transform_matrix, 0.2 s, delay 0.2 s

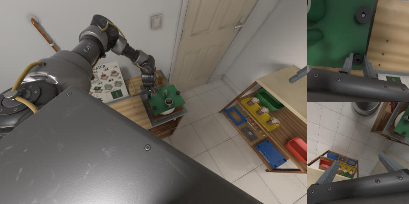R 576 -290 537, 0 0 -100, 0 100 0, 110. L 477 303 132, 0 0 -100, -74 67 0, 27. Base. Head 32 59. Camera 107 36 815, 43 27 -86, 53 -85 0
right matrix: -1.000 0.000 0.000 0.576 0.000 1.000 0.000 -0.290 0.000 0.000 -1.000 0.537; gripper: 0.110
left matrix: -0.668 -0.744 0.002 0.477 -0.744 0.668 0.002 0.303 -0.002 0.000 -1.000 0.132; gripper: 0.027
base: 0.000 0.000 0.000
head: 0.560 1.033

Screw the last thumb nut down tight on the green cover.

right matrix: -1.000 0.000 0.000 0.577 0.000 1.000 0.000 -0.291 0.000 0.000 -1.000 0.537
left matrix: -0.669 -0.743 0.001 0.477 -0.743 0.669 0.002 0.303 -0.002 0.000 -1.000 0.132; gripper: 0.041
head: 0.558 1.033
